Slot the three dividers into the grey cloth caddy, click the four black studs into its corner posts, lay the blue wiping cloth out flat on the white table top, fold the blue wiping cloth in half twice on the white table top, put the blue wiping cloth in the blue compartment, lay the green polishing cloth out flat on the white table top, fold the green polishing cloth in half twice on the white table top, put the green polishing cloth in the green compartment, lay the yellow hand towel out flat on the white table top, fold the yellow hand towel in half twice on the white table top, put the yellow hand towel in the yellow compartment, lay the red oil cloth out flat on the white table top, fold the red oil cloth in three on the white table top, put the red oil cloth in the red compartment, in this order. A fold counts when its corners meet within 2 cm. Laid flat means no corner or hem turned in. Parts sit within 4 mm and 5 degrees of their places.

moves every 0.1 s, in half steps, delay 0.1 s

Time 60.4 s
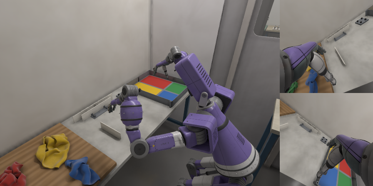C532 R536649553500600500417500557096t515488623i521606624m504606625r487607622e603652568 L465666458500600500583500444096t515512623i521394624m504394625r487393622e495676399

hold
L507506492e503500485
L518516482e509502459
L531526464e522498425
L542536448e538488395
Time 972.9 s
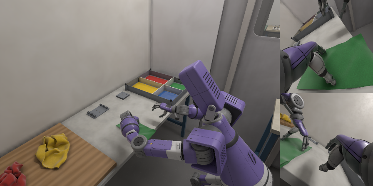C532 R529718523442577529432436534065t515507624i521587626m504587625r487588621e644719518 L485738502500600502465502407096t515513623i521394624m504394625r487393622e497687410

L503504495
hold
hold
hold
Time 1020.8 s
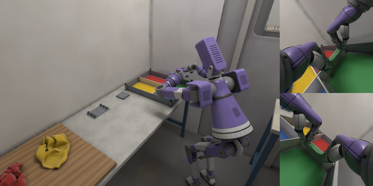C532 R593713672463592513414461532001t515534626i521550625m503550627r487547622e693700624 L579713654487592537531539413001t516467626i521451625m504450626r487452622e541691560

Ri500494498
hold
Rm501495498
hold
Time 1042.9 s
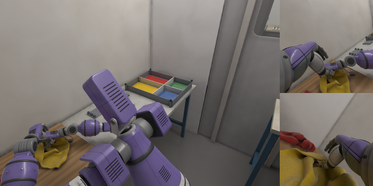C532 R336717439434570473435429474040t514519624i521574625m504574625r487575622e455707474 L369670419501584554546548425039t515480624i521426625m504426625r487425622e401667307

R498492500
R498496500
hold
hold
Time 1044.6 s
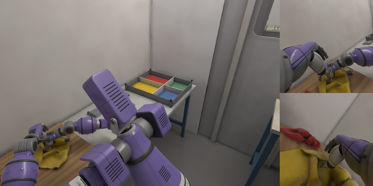C532 R336720435448582479424443469040t514519624i521574625m504574625r487575622e451700475 L369670419501584554546548425039t515480624i521426625m504426625r487425622e401667307

R492504493e491488498
R490504492
R488502492e488482494
R488502494
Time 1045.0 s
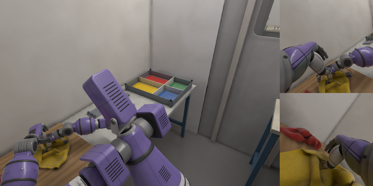C532 R334721433448582479424443469040t514519624i521574625m504574625r487575622e449698474 L369670419501584554546548425039t515480624i521426625m504426625r487425622e401667307

R490502494e490484494
R492502493
R495500495
Re496492501
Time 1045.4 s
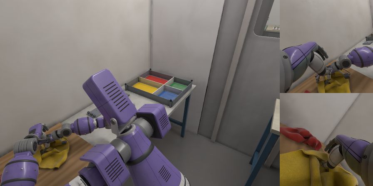C532 R332721432448582479424443469040t514519624i521574625m504574625r487575622e447694472 L369670419501584554546548425039t515480624i521426625m504426625r487425622e401667307

hold
hold
hold
R500504500
R502506500e501496504
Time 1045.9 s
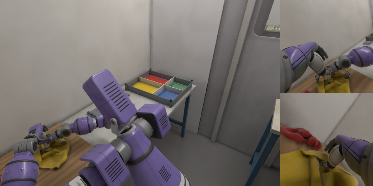C532 R332721432448582479424443469040t514519624i521574625m504574625r487575622e446693472 L369670419501584554546548425039t515480624i521426625m504426625r487425622e401667307

R502508500
R500508502e499492504
R498508498
R493504497e493488495
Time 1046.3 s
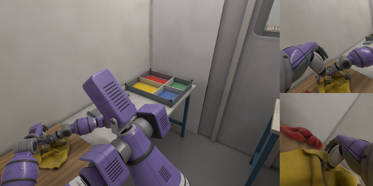C532 R333723432448582479424443469040t514519624i521574625m504574625r487575622e446692473 L369670419501584554546548425039t515480624i521426625m504426625r487425622e401667307

R490502494
R490500494e491486488
R491500496
R494500499
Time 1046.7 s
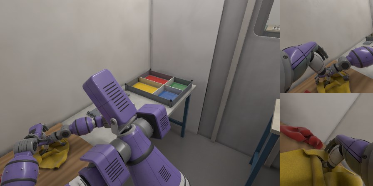C532 R331723431448582479424443469040t514519624i521574625m504574625r487575622e444690471 L369670419501584554546548425039t515480624i521426625m504426625r487425622e401667307

hold
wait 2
Rt501504500i500497500m500497500r500496500
Ri500499500m500499500r500495500
R500500498t501500500i500501500r500498500
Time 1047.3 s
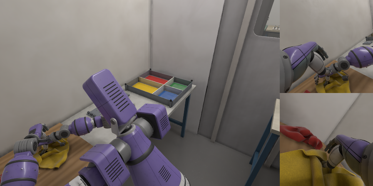C532 R330723431448582479424443469039t515520624i521574625m504573625r487574622e444690470 L369670419501584554546548425039t515480624i521426625m504426625r487425622e401667307

Rt500501500i500501500m501500500r500498500
Rt500508499i500495500m500497500r500497500
Rt500502500i500497500m500498500r501500500
Rt500504500r500498500
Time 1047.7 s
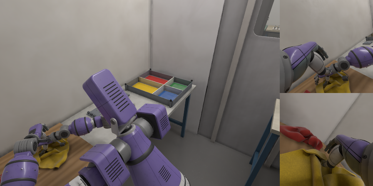C532 R330723430448582479424443469034t515523624i521572625m504572625r487570622e444690470 L369670419501584554546548425039t515480624i521426625m504426625r487425622e401667307

Rt500497500r500502500
Rt500502500i500497500m500497500r500497500
Ri500496500m500496500
Rt500500501i500499500m500499500
R500500502t500504500i500498500m500499500r500496500
Rt500501500m500499500r499500500
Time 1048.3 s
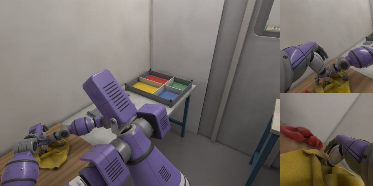C532 R330723430448582479424443469026t515527624i521568625m504567625r488567622e444690470 L369670419501584554546548425039t515480624i521426625m504426625r487425622e401667307

R500500500t500506499i500496500m500498500r500496500
Rt500499500i500501500m500500501r500499500
Rt500502500i500496500m500496500r500498500
Rt500504499i500497499m500498499r500497500
Rt500499500i500500501m500499499r500499500
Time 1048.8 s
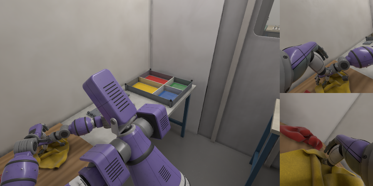C532 R330723431448582479424443469022t515529624i521566625m504566626r487564622e444690470 L369670419501584554546548425039t515480624i521426625m504426625r487425622e401667307

Rt500499500i500501500m500499500r500499500
Rt500505499i500497499m500498500r500497500
Rt500501501i500498500m500498501r500501500
Rt500503500i500497500m500499500r500498500
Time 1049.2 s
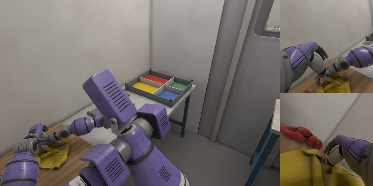C532 R330723431448582479424443469015t515533623i521562625m504563625r487561622e444690470 L369670419501584554546548425039t515480624i521426625m504426625r487425622e401667307

Rt500497501i500502501r500501500
Rt500499500i500500501r500501500
Rt500502500i500497500m500496500r500498500
Ri500498499m500499500r500496500
R498498500t500499500i500498499r500498500
Rt500499500i500499500m499500500r500498500
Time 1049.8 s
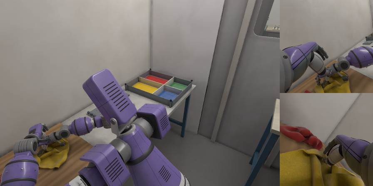C532 R330723431448582479424443469012t515534624i521560625m504561625r487559622e444690470 L369670419501584554546548425039t515480624i521426625m504426625r487425622e401667307

Rt500507498i500495499m500497499r500497500
Rt501516495i500491497m500495498
Rt500498501i500501501m500500501r501500500
Rt500495502i500503501m500502501r500501500
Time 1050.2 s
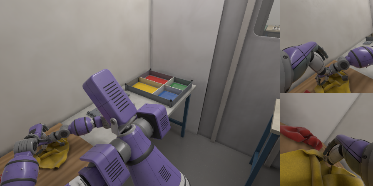C532 R330723431448582479424443469000t516542621i521554623m504558624r487556622e444689469 L369670419501584554546548425039t515480624i521426625m504426625r487425622e401667307

Rt500501500i500499500m500499500r500498500
Rt500498501i500501500m501500500r500501500
Rt500503499i500498500m500498500r500497500
Rt500499501i500500501m500498501r500496500
R500498502t500503501i500497501m500496501r500495500
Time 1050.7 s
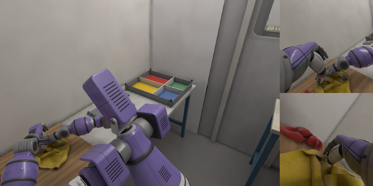C532 R330723431448582479424443469006t515537624i521557625m504559625r488556622e444689469 L369670419501584554546548425039t515480624i521426625m504426625r487425622e401667307

Ri500496500m500495500r500494500
Rt500504501i500495500m500494500r500494500
Rt500505500i500494500m500494500
Rt500506500i500495500m500495500
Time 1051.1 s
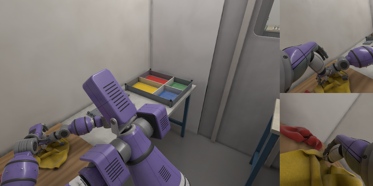C532 R330723431448582479424443469000t515540625i521553625m504553626r487549622e444689470 L369670419501584554546548425039t515480624i521426625m504426625r487425622e401667307

Rt500505498i500497499m500499499r500504500
Rt501514495i499492497m500496498r500500499
Rt502521492i498488495m501494497
Rt502522491i498486494r500498500
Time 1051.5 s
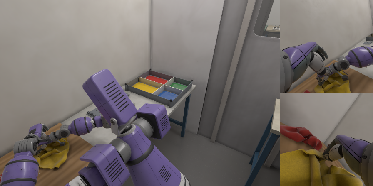C532 R330723431448582479424443469000t515543625i521552626m504550625r487549622e444689470 L369670419501584554546548425039t515480624i521426625m504426625r487425622e401667307

Rm501494497
Rt501504498i501495498m500500499r500502500
Rr500504500
Rt501506498i500494498
Rt502516494i499490496m500496498
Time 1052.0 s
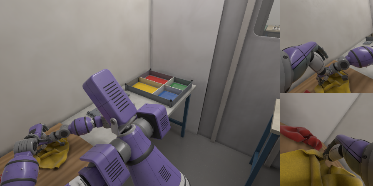C532 R330723431448582479424443469000t515543624i521552626m504550625r487549621e444689470 L369670419501584554546548425039t515480624i521426625m504426625r487425622e401667307

Rt502517493i498489496
Rt502514494i499490496
Rt502512495i499491496m500497498
R502498500t502510496i499491496
R504494501t501505498i499496498m500501499r500502500
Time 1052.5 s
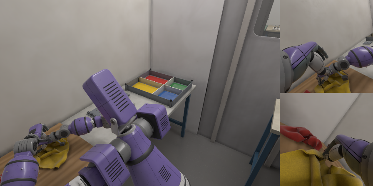C532 R330723431448582479424443469000t514545624i522552626m504549625r487551622e444689470 L369670419501584554546548425039t515480624i521426625m504426625r487425622e401667307

R507488505t501498500i499500499m500503500r500503500
R512480508t501489501i500510501m500509501r500508500
R514476509t501494501i500503500m500505501r500504500
R516474509t500491501i500507500m500508501r500507500
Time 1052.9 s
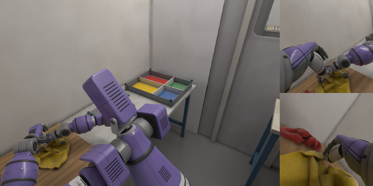C532 R332720432447582479424443469002t515539624i521557626m504555625r487556621e445688473 L369670419501584554546548425039t515480624i521426625m504426625r487425622e401667307

R516476507t500497500i500500499m500502500r500502500
R513480505t500492500i500506500m500507500r500507500
R509488502t500489500i500511500m500511500r500510500
R504492501t500484500i500516500m500514500r500516500
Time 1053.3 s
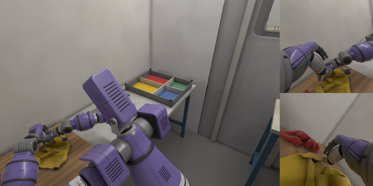C532 R335715433447582479424443469015t515532625i521561626m504562625r487562622e447687478 L369670419501584554546548425039t515480624i521426625m504426625r487425622e401667307

Rt500487500i500513500m500513500r500513500
R500500500
hold
hold
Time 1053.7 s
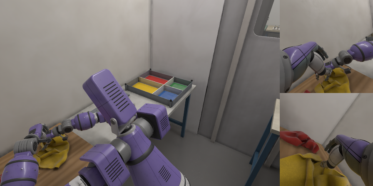C532 R335714433448582479424443469044t515518625i521576626m504576625r487577622e448687479 L369670419501584554546548425039t515480624i521426625m504426625r487425622e401667307

R497506497503502493500t500501500i500499500m500499500r500499500e492486493
R492512492504502489500t500504500i500497500m500497500r500497500
R485514489507502484500t500505500i500498500m500499500r500496500
R482518485509502477500t501510498i500495499m500498499r500494500
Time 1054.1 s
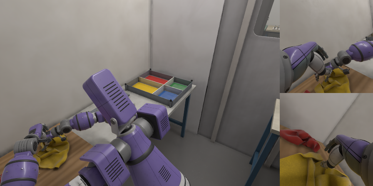C532 R334716432452586481420448469041t515519625i521575626m504575625r487575622e446685477 L369670419501584554546548425039t515480624i521426625m504426625r487425622e401667307

R480520486509502475500t500504500i500496500m500495500r500496500
R480520486509502477500t500504499i500497500m500498500r500496500
R483520487508502482500t499498500
R488518490506502488500t500499500m500499500
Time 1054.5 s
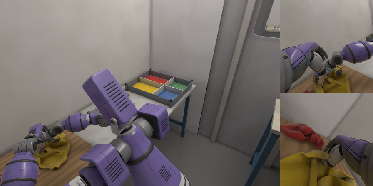C532 R331721430468594487412465467031t515526624i521571625m504572625r487570622e439680464 L369670419501584554546548425039t515480624i521426625m504426625r487425622e401667307

R493518495503502493500t500506499i500496499m500497499
R498516500t500500501i500498500m500498500
R498514500t500502500i500498500
R498514498t501508498i500495499m500497500
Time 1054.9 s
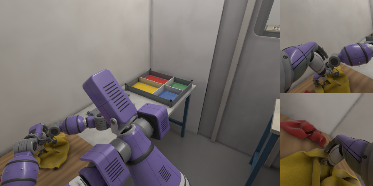C532 R330725429472595489411470467027t515527624i521568625m504570625r487569622e437680455 L369670419501584554546548425039t515480624i521426625m504426625r487425622e401667307

R497512497t500499500i500501500m500498500
R498508500i500502500m500499500
R500504500i500503501
hold
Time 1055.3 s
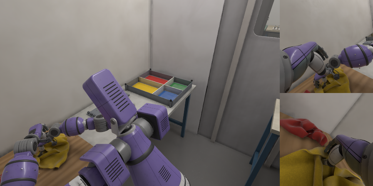C532 R329727429472595489411470467026t515527624i521568625m504568625r487569622e437681452 L369670419501584554546548425039t515480624i521426625m504426625r487425622e401667307

hold
R500502502501500504500r500498500
R502504502498500509500t500505499i500497499m500499500r500494500
R505506503496500511500t501512497i500493498m500497499
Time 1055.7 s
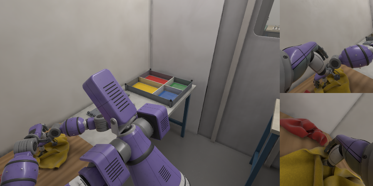C532 R329727429470595489411468467028t515526624i521569625m504568625r487568622e437681454 L369670419501584554546548425039t515480624i521426625m504426625r487425622e401667307

R509506502495500513500t502518495i499490497m500495498e515514550
R511506502493500516500t502516495i499491498m500495499
R509504504493500516500m500496499r500499500
R507504503494500512500t500506499i500496500m500497500r500498500
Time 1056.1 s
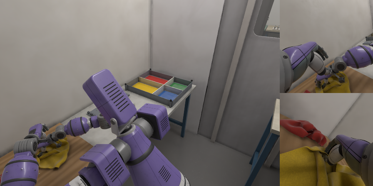C532 R330728429459590486415457469004t517542620i520559623m504563624r487563622e440685464 L369670419501584554546548425039t515480624i521426625m504426625r487425622e401667307

R506502501496500509500i500495499m500497500r500497500
Rt500506498m500497500r500497500
Rt500508497i500493498m500496499r500497500
R500500500r500497500
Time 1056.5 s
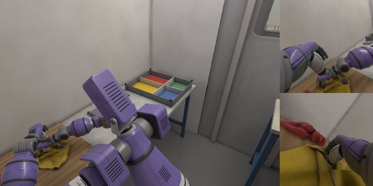C532 R331728429455588484418452470002t517543621i520559624m504560624r487560622e442687468 L369670419501584554546548425039t515480624i521426625m504426625r487425622e401667307

hold
Rt500507498i500493498
Rr500499500
Rt500506498m500497500
Rt499504499i500494499m500498500r500499500
Rt499501500i500496499r500499500
Rt499500500i500497499r500499500
Rt499498501i500498499m500499500r500499500
Rt499497501i500499500r500499500
Rt499497501m500500501
Rt499497501
Rt499497501i500501500r500499500
hold
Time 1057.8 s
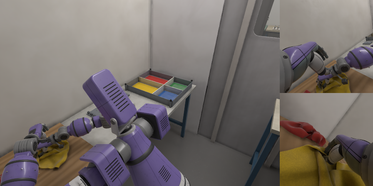C532 R331728429455588484418452470006t516538623i521559625m504559625r487555622e442687468 L369670419501584554546548425039t515480624i521426625m504426625r487425622e401667307

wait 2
R500500500t500498501
Rt500503500i500497500m500499500
R500498500t501510497i500494499m501497499
R502498500t502517494i499490497m501495498r500499500
Rt502516493i499490496m500494497r500498500
Rm500495498
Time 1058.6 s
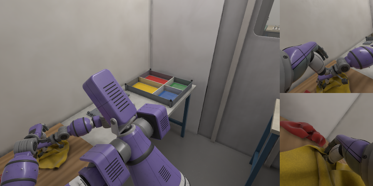C532 R331728429455588484418452470001t516541623i521557625m504557624r487554622e442687469 L369670419501584554546548425039t515480624i521426625m504426625r487425622e401667307

R500502498
hold
hold
hold
R502494502
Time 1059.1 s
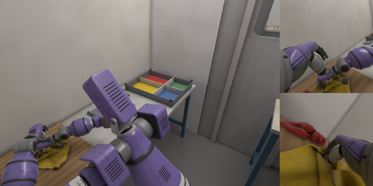C532 R331728429455588484418452470000t516541623i520557625m504556624r487553622e442687468 L369670419501584554546548425039t515480624i521426625m504426625r487425622e401667307

R505486503
R507480503
R509474504t501515494
R514464509
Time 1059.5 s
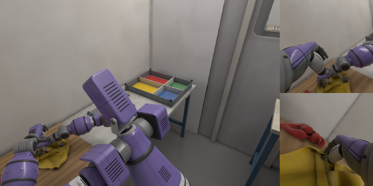C532 R333725430455588484418452470000t516541623i520557625m504556624r487553622e443687471 L369670419501584554546548425039t515480624i521426625m504426625r487425622e401667307

R522456516498500502500
R525452521
R525452521498500502500e520480543
R527450519i500490497
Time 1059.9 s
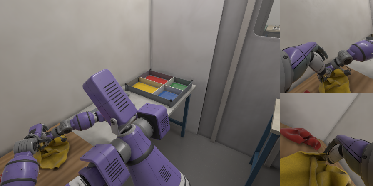C532 R337715433453587483418450471000t515542622i521557625m504555624r487553622e446684479 L369670419501584554546548425039t515480624i521426625m504426625r487425622e401667307

R527452519498502502500
R527452519m500497499
R525454519500500502500i499489496r500499500
R518462518500500502500
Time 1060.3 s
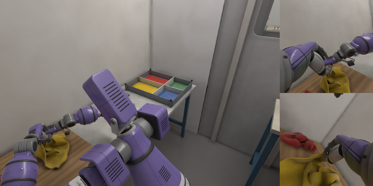C532 R343705437451586483419449472000t515543622i522557625m504555624r487553622e451681487 L369670419501584554546548425039t515480624i521426625m504426625r487425622e401667307

R513472513t502514494
R507484505
hold
hold
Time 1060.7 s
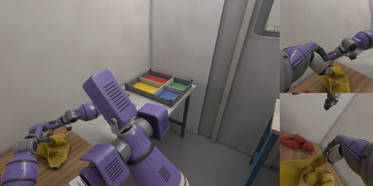C532 R345699440451585483419448472000t515543622i522557625m504554624r487552622e454678491 L369670419501584554546548425039t515480624i521426625m504426625r487425622e401667307

hold
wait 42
R504484507498500502500
R507464513495500503500
R515440519493500506500e515472523
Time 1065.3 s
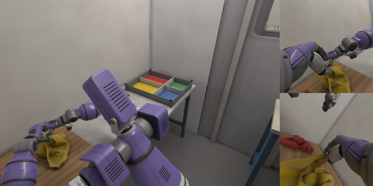C532 R346697440450585482420447472000t514543622i522557625m504554624r487552622e454678491 L369670419501584554546548425039t515480624i521426625m504426625r487425622e401667307

R519426522493500506500
R522420524493500508500
R520422524493498508500
R518420527493498506500
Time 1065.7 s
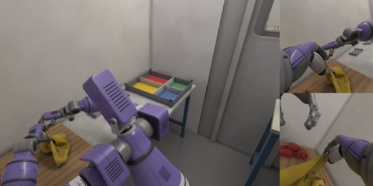C532 R350681445446581478423442475000t514543622i522557625m504554624r487552622e458672497 L369670419501584554546548425039t515480624i521426625m504426625r487425622e401667307

R518418527491500506500
R521418522492500508500e520466518
R523420521493500508500
R526422523493500508500
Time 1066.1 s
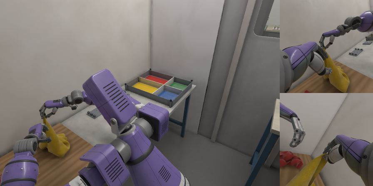C532 R354663450442577473426436478000t514543622i522557625m504554624r487552622e462665501 L369670419501584554546548425039t515480624i521426625m504426625r487425622e401667307

R528422526492502508500
R530424526492502508500
R530420524492502510500e526470515
R531422522494502510500
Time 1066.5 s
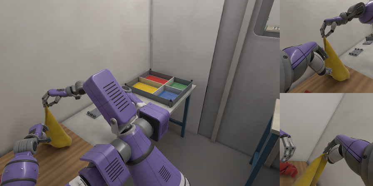C532 R360646456437571470430431483000t514543622i522557625m504554624r487552622e468660504 L369670419501584554546548425039t515480624i521426625m504426625r487425622e401667307

R533424521493502508500
R530428524492502508500
R528424526492502510500
R526422527494502510500
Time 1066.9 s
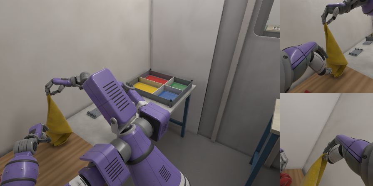C532 R367629461431565467435425488000t514543622i522557625m504554624r487552622e473654507 L369670419501584554546548425039t515480624i521426625m504426625r487425622e401666307

R526420525493502508500
R525422521493504508500e516470500
R524428517496506509500
R525428513498506511500
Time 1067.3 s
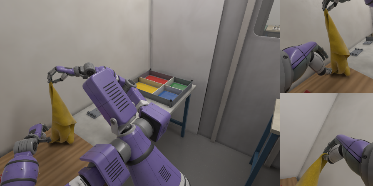C532 R372612466427559466439421493000t514543622i522557625m504554624r487552622e476649508 L369670419501584554546548425039t515480624i521426625m504426625r487425622e401667307

R525426511498506511500
R523428513498506509500
R523432511498506509500e511466493
R523430511498508509500
